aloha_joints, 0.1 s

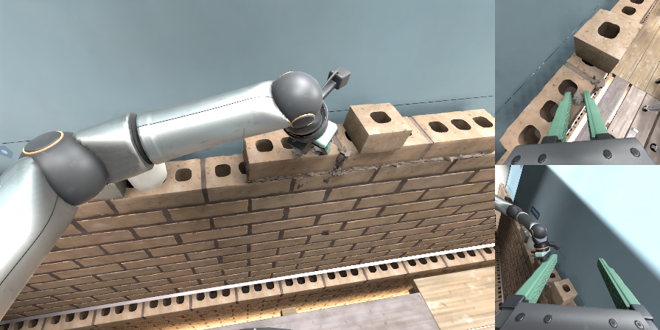R joints 2 53 66 111 122 -89 130, 327 -402 1260, 71 70 -7, 66 -62 43, 80. L joints 81 -8 -81 78 57 -69 -142, 464 -212 994, 38 -45 -81, -76 -65 0, 24. Torso joints 359. Camera 116 -11 1375, 64 -9 -76, -15 -99 0
[1.407, -0.148, -1.412, 1.369, 0.998, -1.210, -2.473, 0.30, 0.042, 0.920, 1.150, 1.937, 2.129, -1.555, 2.273, 1.00, 0.359]

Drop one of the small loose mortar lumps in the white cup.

[1.414, -0.150, -1.407, 1.370, 1.001, -1.218, -2.468, 0.28, 0.042, 0.920, 1.150, 1.937, 2.129, -1.555, 2.273, 1.00, 0.359]
